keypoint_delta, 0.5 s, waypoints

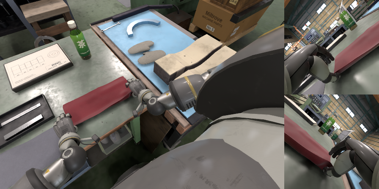R -57 542 373, -30 85 44, -48 -53 70, 35, tips 12 16 104, 17 64 106, 4 64 105, -10 64 102, -24 66 92. L -296 539 206, -31 85 44, 48 53 -70, 37, tips 13 -15 104, 17 -64 105, 3 -64 105, -11 -64 102, -23 -66 92. Camera 1307, 0 84 54, 100 0 0

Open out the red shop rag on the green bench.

R524457506504506484491506487t500499500i501501500m500500501r500500500l500500500 L503484491500499501504505495t500500500i500500500m500500500r500500500l500500500
